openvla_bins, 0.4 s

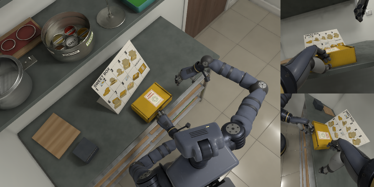R 287 -68 1567, 5 45 89, -99 13 -1, 84, tips 15 -3 124, 21 96 125, 4 96 125, -13 96 122, -27 94 107. L 150 128 1639, -13 -40 91, 67 64 38, 9, tips 15 -35 124, 24 -59 125, 6 -58 125, -10 -40 66, -21 -39 60. Base. Camera 2392, -9 -45 -89

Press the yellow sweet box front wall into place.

164 134 122 128 125 138 222 128 128 128 128 128 128 128 128 128 128 128 128 129 128 128 119 120 133 128 128 128 25 128 128 128 128 128 128 128 128 128 128 128 128 128 128 128 128 128 128
